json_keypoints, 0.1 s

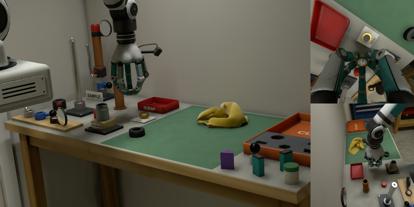R 615 226 98, -1 0 -100, -97 26 1, 27, tips 0 -22 146, 21 -7 146, 13 17 146, -12 17 147, -20 -7 146. Base. Camera -351 -1066 469, 61 75 -25, 76 -65 -8
{"arm": {"points": [616.1, 225.9, 218.4, 637.9, 219.4, 98.2, 592.2, 231.7, 98.6], "thumb": [0.0, -22.2, 146.2], "index": [21.2, -7.0, 146.2], "middle": [12.8, 17.4, 146.3], "ring": [-12.5, 17.1, 146.7], "little": [-20.5, -6.9, 146.2]}, "base": [0.0, 0.0, 0.000]}

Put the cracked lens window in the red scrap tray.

{"arm": {"points": [667.9, 230.4, 205.7, 683.2, 225.4, 85.7, 652.7, 236.6, 85.8], "thumb": [0.0, -13.5, 142.0], "index": [10.2, -3.4, 141.2], "middle": [5.5, 8.2, 140.5], "ring": [-4.9, 6.8, 140.4], "little": [-9.5, -3.2, 140.5]}}
